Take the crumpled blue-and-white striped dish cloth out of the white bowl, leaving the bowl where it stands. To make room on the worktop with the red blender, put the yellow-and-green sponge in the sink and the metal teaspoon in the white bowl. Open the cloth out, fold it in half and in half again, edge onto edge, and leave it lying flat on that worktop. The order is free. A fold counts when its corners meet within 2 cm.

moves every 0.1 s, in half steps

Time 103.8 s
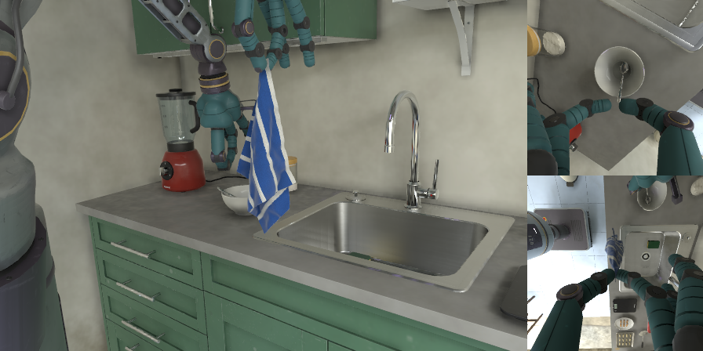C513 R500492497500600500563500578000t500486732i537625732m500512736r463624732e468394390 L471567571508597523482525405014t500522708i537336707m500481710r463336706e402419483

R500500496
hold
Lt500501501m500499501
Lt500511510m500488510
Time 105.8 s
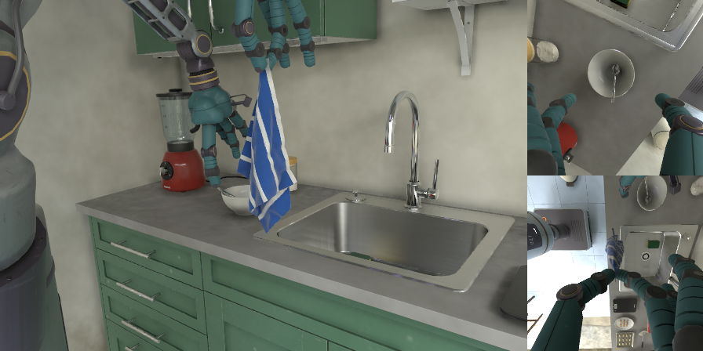C513 R500492497500600500563500577000t500486732i537625732m500512736r463624732e468393390 L469565567518597513475517405176t500605732i537336707m500401735r463336706e391417488

L482488475482514483500t500494500m500511500
L481490477482512483500t500494500m500511500
L482490475481512484500t500493500m500511500
L484488476480514483500t500492500m500511500
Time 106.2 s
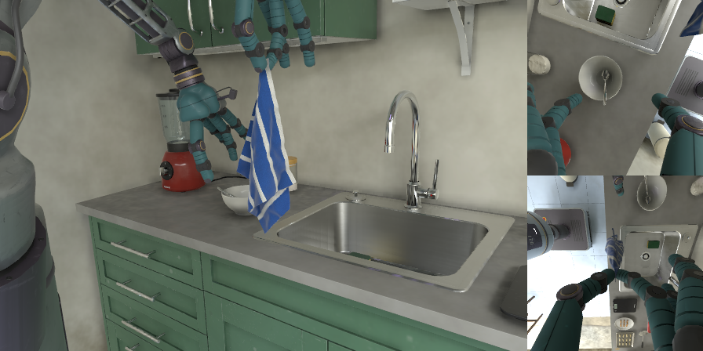C513 R500492497500600500563500578000t500486732i537625732m500512736r463624732e468393390 L466562561530595499467509406154t500597733i537336707m500414735r463336706e376417494

L484490476481514482500t500492500m500511500
L484490476482512483500t500492500m500511500
L486492473482512483500t500491500m500511500
L490492471482512480500t500491500m500511500
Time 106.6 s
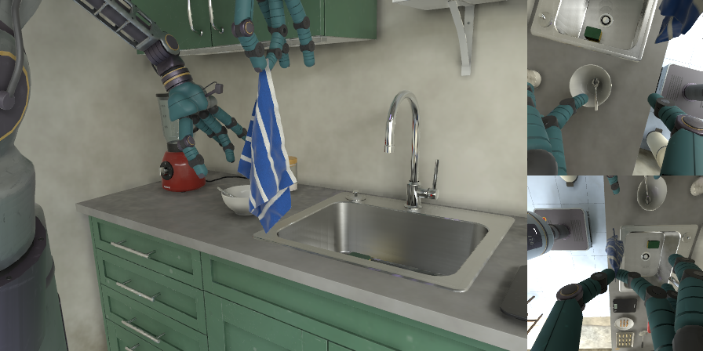C513 R500492497500600500563500578000t500486732i537625732m500512736r463624732e468393390 L463560555540590485459503409132t500588733i537336707m500428735r463336706e364421500

L491494472482510480500t500490500m500512500
L492496470482510480500t500490500m500512500
L494498466483510478500t500490500m500512500
L496498467483508478500t500490500m500512500
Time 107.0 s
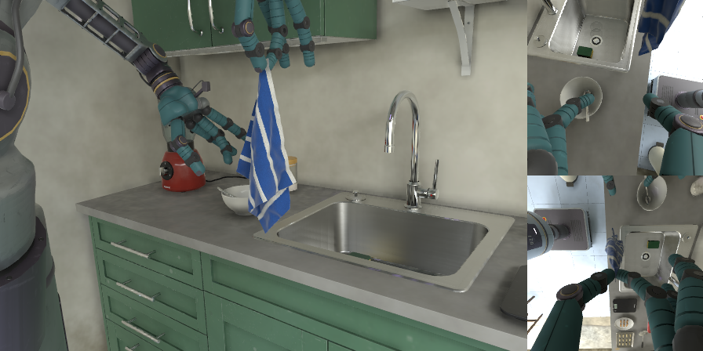C513 R500492497500600500563500578000t500486732i537625732m500512736r463624732e468393390 L463558548551581472452500412106t500577733i537336707m500442735r463336706e354426505

L499500467483508478500t500490500m500512500
L502502464483508478500t500491500m500512500
L504502463484506479500t500490499m500513499
L504502463484506479500t500489499m500513499
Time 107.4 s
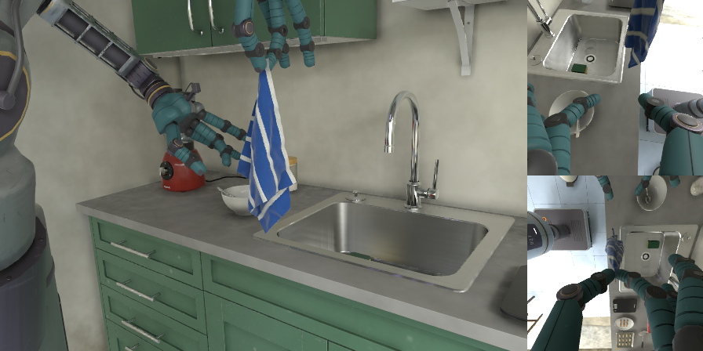C513 R500492497500600500563500578000t500486732i537625732m500512736r463624732e468393390 L464558541561569460447498415080t500566732i537336707m500457734r463336706e346434510

L504502463484506476500t500488500m500512500
L502502464484506476500t500488500m500511500
L502504464483508478500t500488500m500511500
L504502463484508479500t500488500m500510500
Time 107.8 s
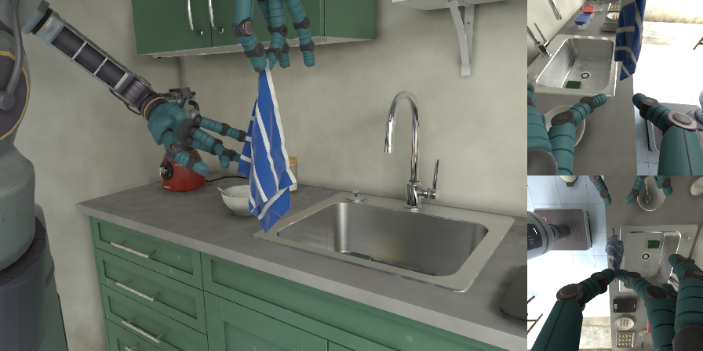C513 R500492497500600500563500577000t500486732i537625732m500512736r463624732e468393390 L465557533568554450442498419052t500552732i537336707m500471734r463336706e340443515

L505504464484506479500t500488500m500505500e470564527
L505504461484506479500t500488500m500503500e473566526
L504504463485506477500t500487500e477566523
L505504468486506480500t500488500e489556519
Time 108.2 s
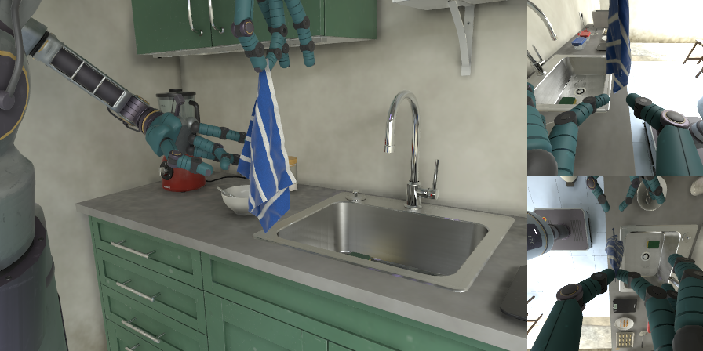C513 R500492497500600500563500577000t500486732i537625732m500512736r463624732e468393390 L466557525573537442438500422034t500537732i537336707m500475734r463336706e334455520

L503504476488504486500t500488500m500501500e494546515
L502502485t500496499i500501501m500507498r500502502e495528509
Lt500498500i500499500m500501500r500499500e498512503
Lt500499500
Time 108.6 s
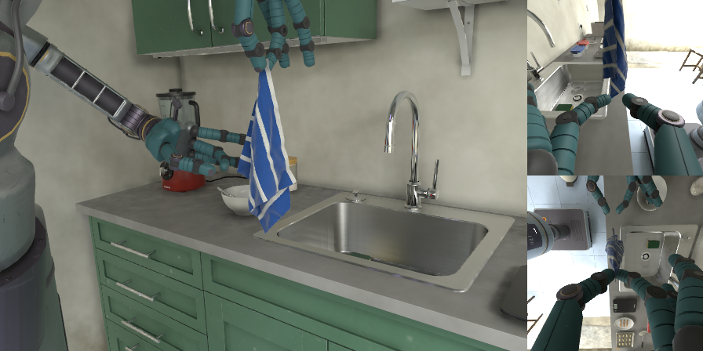C513 R500492497500600500563500578000t500486732i537625732m500512736r463624732e468394390 L467557523574531440437500422024t500531732i537335706m500479734r463335706e333461522

L499500497500500500500t500491498i500504503m500509497r500504504
Lt500498500i500501500m500498501r500501500
Lt500498499m500502499
Lt500501501m500494502r500494495
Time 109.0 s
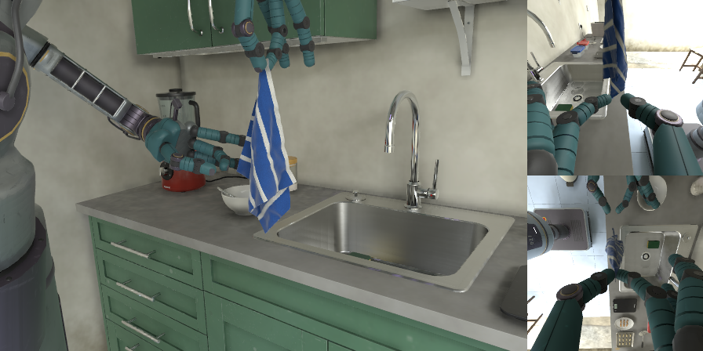C513 R500492497500600500563500577000t500486732i537625732m500512736r463624732e468394390 L467557523574531440437500422018t500527731i537343713m500480733r463343713e333462522

L500500496t500500501i500493494r500494494
L506494485501494498500
L516488472501488498500r500495495
L528486461500486500500i500495496
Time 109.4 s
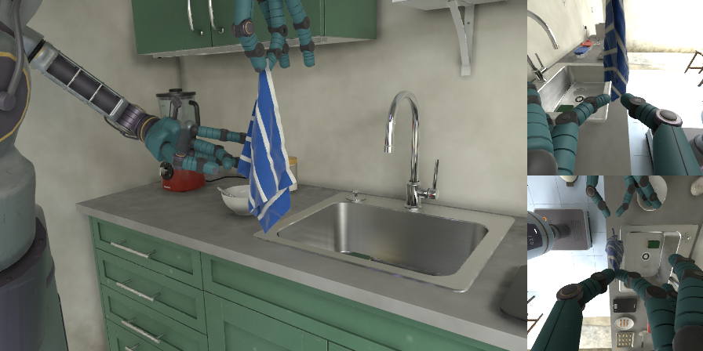C513 R500492497500600500563500577000t500486732i537625732m500512736r463624732e468394390 L469555520577530444441500419022t500527732i537338709m500477734r463341712e330459520

L538488455500488500500m500499500r500494494
L538494462r500494494
L535498472i500499499
L529500478500498500500r500494494
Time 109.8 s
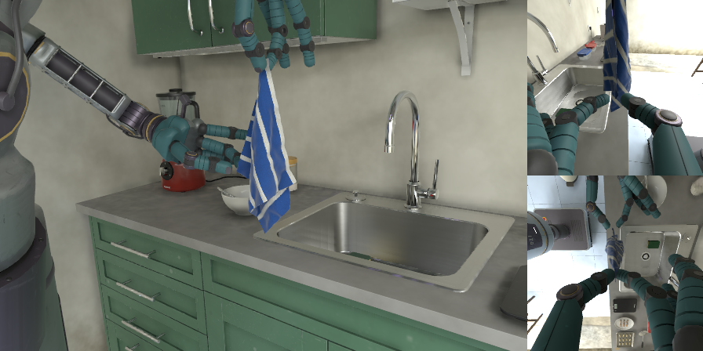C513 R500492497500600500563500578000t500486732i537625732m500512736r463624732e468394390 L478554513579531447445500417022t500527732i537336706m500476734r463342712e331457520

L527502479
L516500484
Lr500493494
Lr500493494
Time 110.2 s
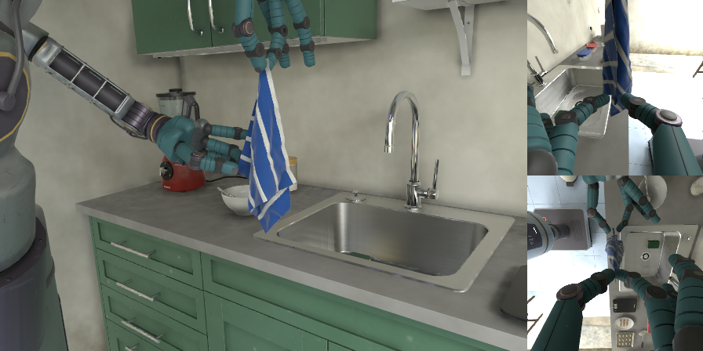C513 R500492497500600500563500577000t500486732i537625732m500512736r463624732e468394390 L480554511580531448445500416022t500527732i537336706m500476734r463340711e332457520

hold
R499500497
hold
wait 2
L504500493
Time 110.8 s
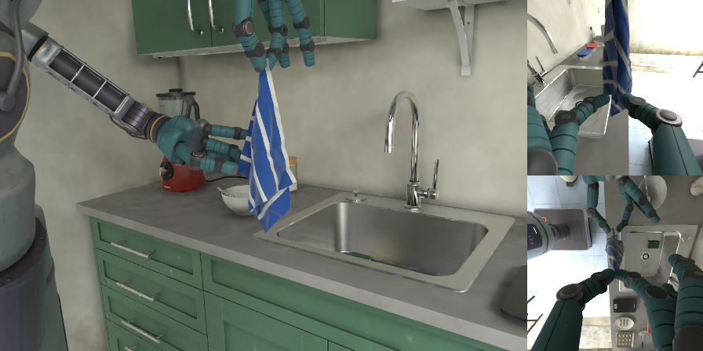C513 R500492497500600500563500577000t500486732i537625732m500512736r463624732e468394390 L480554511580531448446500416022t500527732i537336706m500476734r463336707e332457520

L508498491
L506498490
hold
hold
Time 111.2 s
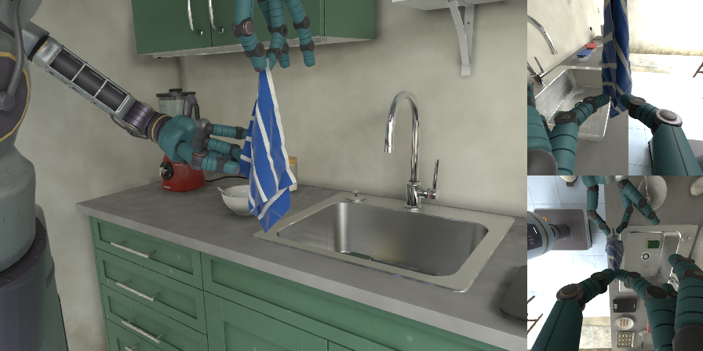C513 R500492497500600500563500578000t500486732i537625732m500512736r463624732e468394390 L482553510580531448446500416022t500527732i537336706m500476734r463336707e333457520

L498502499
hold
hold
hold
L502502497
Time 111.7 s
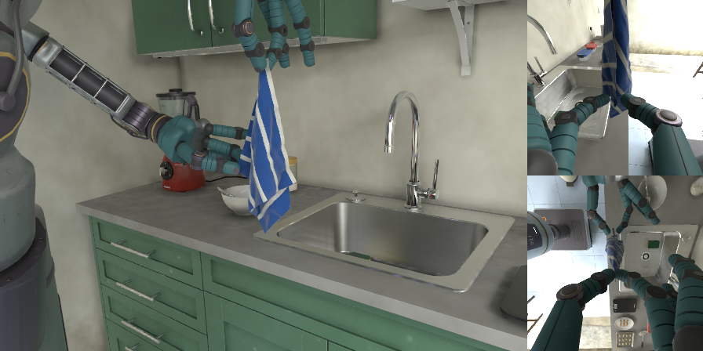C513 R500492497500600500563500577000t500486732i537625732m500512736r463624732e468394390 L481554510580530448446500416022t500527732i537336706m500476734r463336707e333457520

hold
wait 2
Lt500497500m500503500
Lt500495500m500505500
Lt500495500
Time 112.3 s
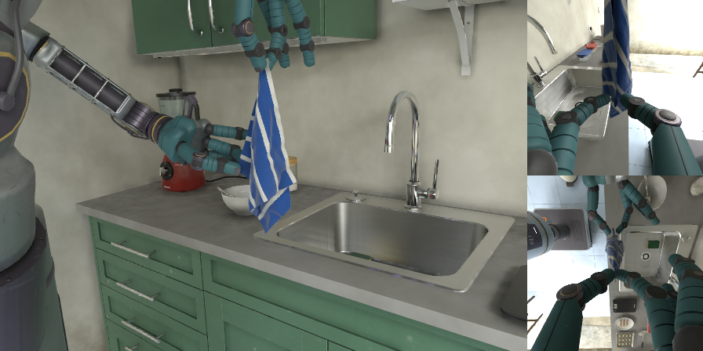C513 R500492497500600500563500577000t500486732i537625732m500512736r463624732e468394390 L482554510580530448446500416018t500525732i537336706m500478734r463336707e333458520

Lt500495500m500505500
Lt500495500m500505500
Lt500495500m500505500
Lt500495500m500505500
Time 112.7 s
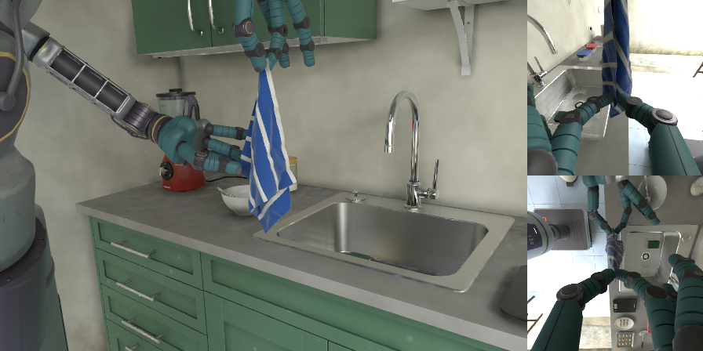C513 R500492497500600500563500577000t500486732i537625732m500512736r463624732e468394390 L482554510580530448446500416006t500519732i537336706m500484735r463336707e333458520

Lt500495500m500505500
Lt500495500m500505500
Lt500495500m500505500
Lt500493499m500507499
Lt500493497i500501501m500509496r500501500
